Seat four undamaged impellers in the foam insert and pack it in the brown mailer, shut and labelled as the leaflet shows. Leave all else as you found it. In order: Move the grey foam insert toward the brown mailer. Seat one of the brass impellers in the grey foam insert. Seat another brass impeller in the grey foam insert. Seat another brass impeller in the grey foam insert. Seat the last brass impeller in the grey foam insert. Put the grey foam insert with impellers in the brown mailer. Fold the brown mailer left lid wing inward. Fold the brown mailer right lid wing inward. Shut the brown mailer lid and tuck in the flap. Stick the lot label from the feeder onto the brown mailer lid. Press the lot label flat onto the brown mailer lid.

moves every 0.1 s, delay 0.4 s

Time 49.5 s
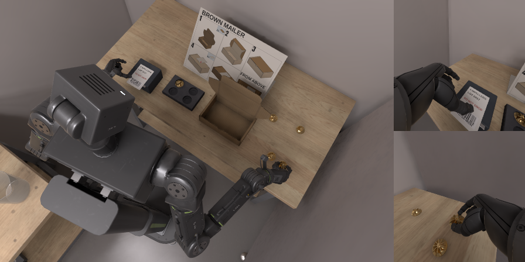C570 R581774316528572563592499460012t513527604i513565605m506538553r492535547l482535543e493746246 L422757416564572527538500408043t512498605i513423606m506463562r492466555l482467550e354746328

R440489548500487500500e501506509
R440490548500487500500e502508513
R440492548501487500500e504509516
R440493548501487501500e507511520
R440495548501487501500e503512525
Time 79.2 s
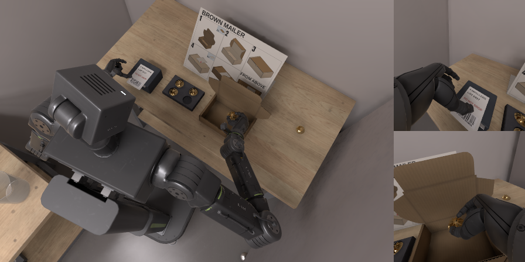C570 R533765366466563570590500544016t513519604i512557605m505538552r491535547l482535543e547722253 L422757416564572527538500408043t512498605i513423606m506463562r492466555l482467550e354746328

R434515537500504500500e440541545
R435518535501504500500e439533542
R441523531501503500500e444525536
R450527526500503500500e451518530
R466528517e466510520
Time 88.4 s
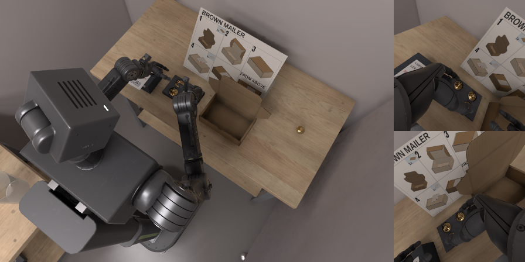C570 R489753393455556570585550515043t513502605i512577606m505537562r491533555l482533550e497738286 L467753407581556484518450415043t512498605i513423605m506463562r492466555l482467550e381738344

Lt547451482i507466484m498455542r497481539l497494524
Lt531437466i507468481m499419523r494437540l490465537
Lt499440463i506480485m500420494r494413509l481437520
Lt486462475m501453480l487441498
Li502495495l495466486
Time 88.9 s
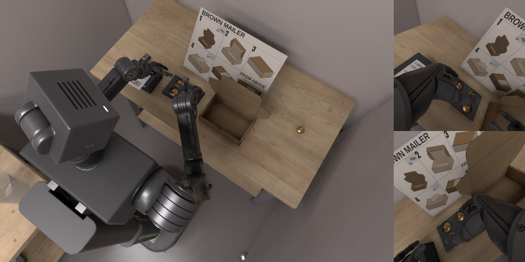C570 R489752392455556570585550515043t513502605i512577606m505537562r491533555l482533550e497738286 L467753407581556484518450415036t540483604i515409602m504460582r492468564l483468553e381738344

Lt491494497m500495494r500493493l500489492
Lm500497497r500498498l501495496
Rt513507501i501507498m500500505r500500501 Lr500499499l501496497
Rt537528495i503520494m499509527r500500513l500498504 Lm500498497l501497497
Rt546549481i507536483m498545542r497522540l497505524
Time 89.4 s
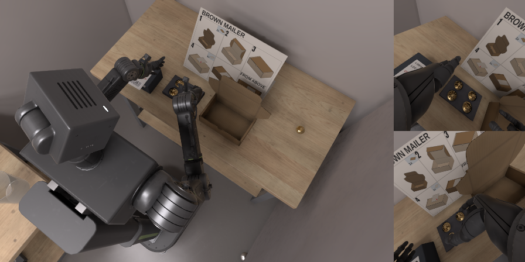C570 R489752392455556570585550515043t513502605i512577606m505537562r491533555l482533550e497738286 L467753407581556484518450415025t551415564i522381583m504374589r485380583l466402576e381738344

Rt531563466i507533481m499582522r493565539l490533537 Lm500500499l500499498
Rt499560463i507520485m500580493r494582513l480562521 Lm500501501l499499498
Rt486538474r497561489l485560498
Rt486516491i502502497l496535487
Rt492505499m500504496r500508493l500514490
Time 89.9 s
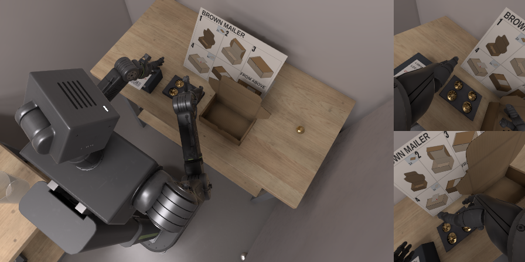C570 R489752392455556570585550515035t558537595i517606595m504563603r490542587l484535567e497738286 L467753407581556484518450415026t547413563i522380582m504370584r485379582l467398573e381738344

R500501499t495502500r500505494l502507494 L501501499
R499508502498501502500i500503496e505497506 L504508499498499502500
R498517506495501503500t499501499l501502497e510495511 L507516500495498503500
R497527510492502505500r500501499l500501499e516491518 L511527501492497505500
R497535513490503506500e518488522 L514535502490497507500
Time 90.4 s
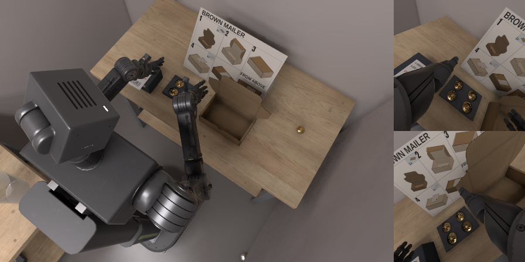C570 R489752392455556570585550515025t549586563i522617586m504629586r485618586l465601574e497738286 L467753407581556484518450415025t547413563i522380582m504371586r485379582l467398574e381738344

R497538511491503506500e517489520 L513538501491497506500
R498538507l500501498e510492514 L509537500494498505500
R498536503496501502500 L505535498
R498534500 L502533497
R497532500l500501499 L502532496
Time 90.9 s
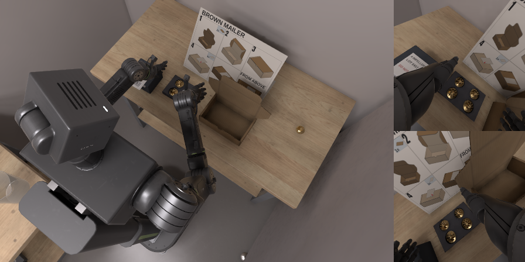C570 R487762396453559566582556508024t547587562i522618585m504629586r485622582l466603572e501736291 L470762408579559481523444420025t547413563i522380582m504371586r485379582l467398574e386739345

R496529501 L503529496
R493522504 L507522495
R490514506l499501498 L510513492500500500500
R488506507 L513506491e507501499
R487502506 L512502490e504500502
